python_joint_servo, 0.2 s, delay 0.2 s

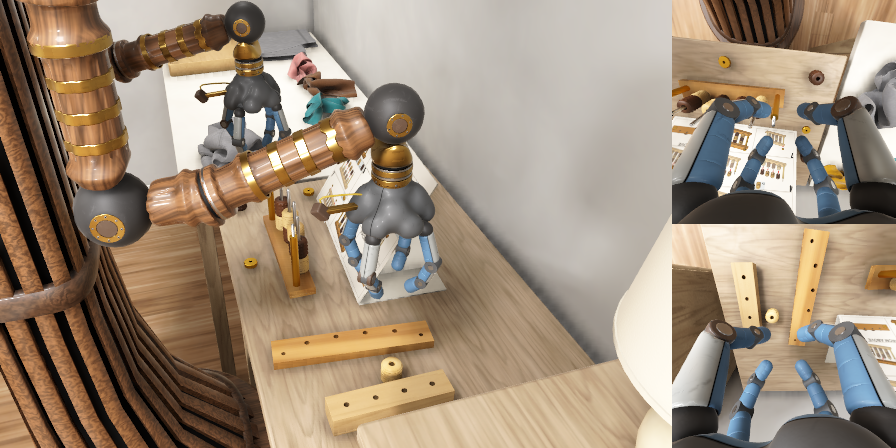R joints 4 -7 6 120 1 -112 -54, 458 -309 213, 0 0 -100, 71 70 1, 58, tips 0 -39 178, 39 0 179, 0 39 178, -40 0 178. L joints -33 -27 18 133 9 -106 -20, 335 218 204, 0 0 -100, -78 63 0, 58, tips 0 39 179, 39 0 179, 0 -39 179, -39 0 179. Torso joints 627. Base. Camera 176 -1028 836, 22 80 -56, 96 -27 -2
right.servo_j([0.073, -0.129, 0.099, 2.094, 0.019, -1.961, -0.946])
right.gripper.move(0.058)
right.move_thumb(0.000, -0.039, 0.178)
right.move_index(0.039, 0.000, 0.179)
right.move_middle(0.000, 0.039, 0.178)
right.move_ring(-0.040, 0.000, 0.178)
left.servo_j([-0.571, -0.476, 0.319, 2.318, 0.150, -1.854, -0.354])
left.gripper.move(0.058)
left.move_thumb(0.000, 0.039, 0.179)
left.move_index(0.039, 0.000, 0.179)
left.move_middle(0.000, -0.039, 0.179)
left.move_ring(-0.039, 0.000, 0.179)
torso.move(0.627)
base.move(0.000, 0.000, 0.000)

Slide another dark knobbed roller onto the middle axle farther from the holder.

right.servo_j([0.072, -0.127, 0.099, 2.093, 0.018, -1.962, -0.946])
right.gripper.move(0.059)
right.move_ring(-0.040, 0.000, 0.179)
left.servo_j([-0.548, -0.629, 0.399, 2.258, 0.236, -1.661, -0.525])
left.move_thumb(0.000, 0.040, 0.179)
left.move_ring(-0.040, 0.000, 0.179)
